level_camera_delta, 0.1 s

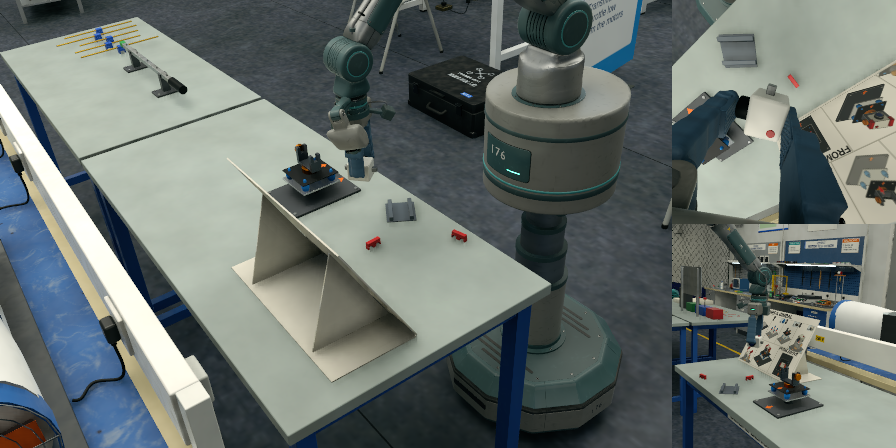R -19 731 1261, 0 100 -1, -32 -1 -95, 55. Base. Camera 915, -5 56 82, 100 9 0

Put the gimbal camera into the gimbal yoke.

R477497533501514501491 B500500500
